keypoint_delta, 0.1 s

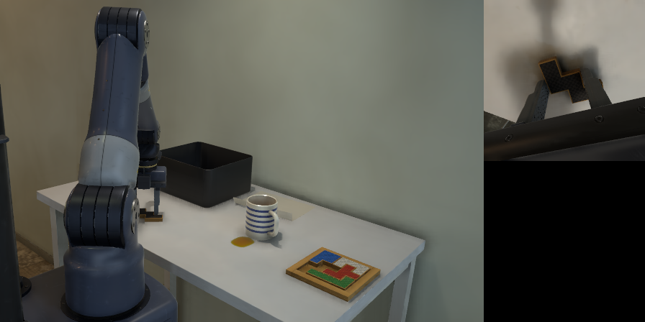R -240 514 1190, 0 100 0, 99 0 12, 47. Base. Camera 534, 1 29 96, 100 -5 0

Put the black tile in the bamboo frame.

R500500500505500500496500499 B500500500
